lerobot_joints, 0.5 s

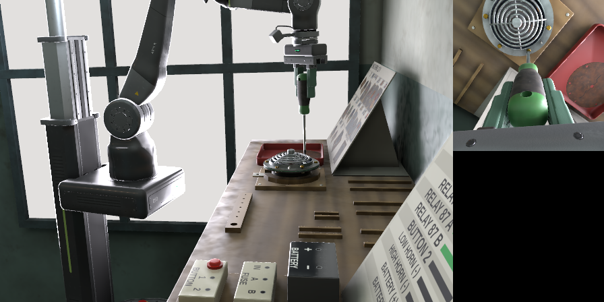R joints -8 30 68 0 82 133, 587 10 219, 1 0 -100, -83 56 -1, 31. Torso joints 424. Base. Camera 893 -1253 378, -38 90 -23, 92 38 -4
{"j1.pos": -8.3, "j2.pos": 29.9, "j3.pos": 68.1, "j4.pos": -0.1, "j5.pos": 81.6, "j6.pos": 132.5, "grip.pos": 29, "t1.pos": 423.8, "forward.pos": 0.0, "left.pos": 0.0, "turn_left.pos": 0.0}

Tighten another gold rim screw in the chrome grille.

{"j1.pos": -8.0, "j2.pos": 30.3, "j3.pos": 68.1, "j4.pos": -0.1, "j5.pos": 81.3, "j6.pos": 166.1, "grip.pos": 20, "t1.pos": 423.5, "forward.pos": 0.0, "left.pos": 0.0, "turn_left.pos": 0.0}
